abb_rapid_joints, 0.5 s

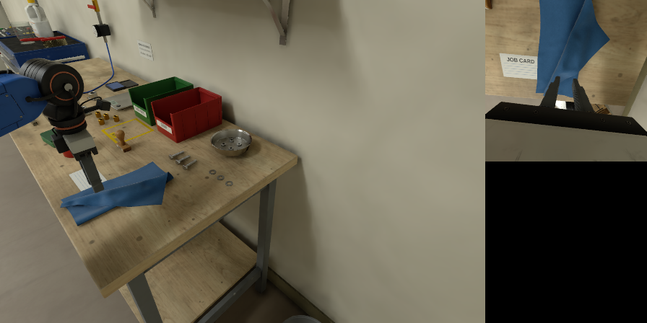R joints 30 -16 100 1 95 19, 592 -249 80, 1 1 -100, -75 -67 -1, 32. Camera 53 -641 544, 81 0 -59, 0 -100 0
MoveAbsJ [29.6,-16.1,100.5,0.7,95.2,18.7], vmax, fine, tool0;
g_MoveTo 31.9;

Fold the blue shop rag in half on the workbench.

MoveAbsJ [42.3,-8.8,95.1,0.1,93.3,9.7], vmax, fine, tool0;
